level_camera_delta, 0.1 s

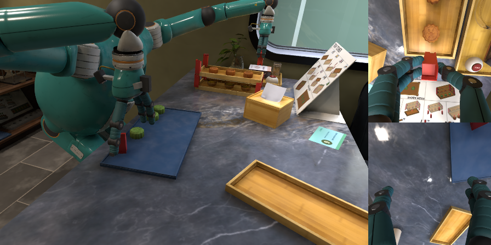R -103 285 501, 0 100 0, 33 0 94, 126, tips 0 -75 146, 12 74 147, -12 74 147. L 393 269 1293, 0 100 -4, 33 4 94, 19, tips 0 19 145, 12 -18 146, -12 -18 146. Base. Camera 472, 2 46 89, 100 -4 0

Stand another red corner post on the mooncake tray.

R500500500 L500500500500500500485t500485495i500512495m500513495 B508529499
